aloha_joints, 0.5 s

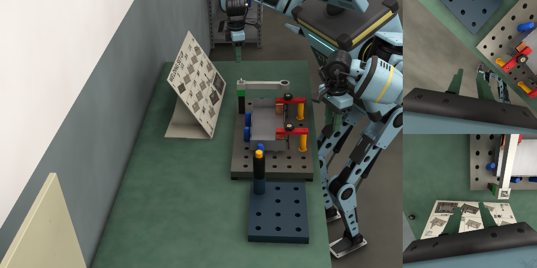R joints 146 38 -100 109 -65 91 86, 446 -158 240, 0 0 -100, 30 96 0, 40. L joints 133 77 -81 117 105 -110 42, 391 399 237, 1 0 -100, 0 -100 0, 31. Torso joints 407. Base. Camera 1217 1446 1165, -28 -76 -59, -92 39 -7
[2.320, 1.350, -1.415, 2.039, 1.828, -1.921, 0.736, 0.29, 2.549, 0.668, -1.746, 1.902, -1.143, 1.582, 1.502, 0.37, 0.407, 0.000, 0.000, 0.000]

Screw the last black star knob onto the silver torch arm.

[2.317, 1.350, -1.417, 2.040, 1.826, -1.919, 0.736, 0.29, 2.537, 0.996, -1.741, 1.977, -1.221, 1.699, 1.034, 0.49, 0.407, 0.000, 0.000, 0.000]
